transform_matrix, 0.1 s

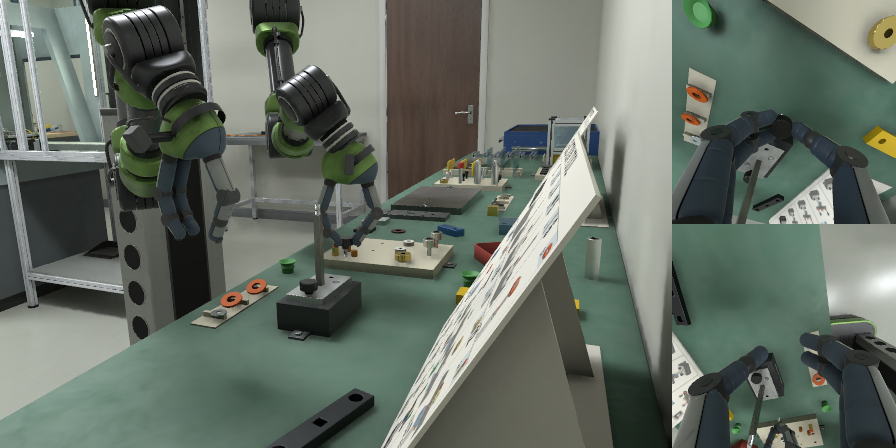R 504 -452 162, 0 0 -100, -100 -1 0, 35, tips 0 -26 145, 12 26 147, -12 26 147. L 544 -180 92, 3 -13 -99, 84 54 -5, 14, tips 0 15 145, 12 -16 146, -12 -16 146. Base. Camera 1011 -900 313, -55 81 -23, 83 56 -3
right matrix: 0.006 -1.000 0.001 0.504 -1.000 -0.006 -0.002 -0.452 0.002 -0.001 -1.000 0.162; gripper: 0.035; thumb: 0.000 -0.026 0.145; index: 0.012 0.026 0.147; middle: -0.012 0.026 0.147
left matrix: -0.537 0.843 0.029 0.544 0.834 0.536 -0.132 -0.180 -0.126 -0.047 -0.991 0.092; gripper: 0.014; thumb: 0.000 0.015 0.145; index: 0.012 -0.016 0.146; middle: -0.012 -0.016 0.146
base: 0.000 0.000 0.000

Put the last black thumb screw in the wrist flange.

right matrix: 0.006 -1.000 0.001 0.503 -1.000 -0.006 -0.002 -0.452 0.002 -0.001 -1.000 0.162; index: 0.012 0.025 0.147
left matrix: -0.499 0.866 0.032 0.562 0.855 0.498 -0.148 -0.242 -0.144 -0.047 -0.988 0.099; gripper: 0.000; thumb: 0.000 0.001 0.139; index: 0.012 -0.004 0.142; middle: -0.012 -0.004 0.142
